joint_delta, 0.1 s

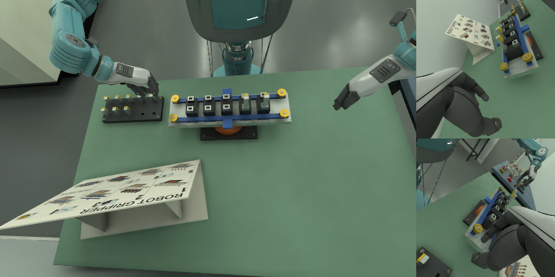R joints 86 62 -68 90 116 -82 -63, 494 -290 161, 1 0 -100, 0 100 0, 13, tips 15 27 125, 15 67 126, 6 43 74. L joints 101 58 -87 89 109 -62 -33, 560 264 172, 0 0 -100, -50 86 0, 24, tips 16 -20 124, 15 -74 125, 6 -44 74. Torso joints 246. Base. Camera 850 -27 678, -36 -13 -92, -2 99 -13

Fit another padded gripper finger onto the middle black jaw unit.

R456539507440510480394501t500500500i500500500m500500500 L501500500500500499500501t500500500i499500500m500500500 B500500500
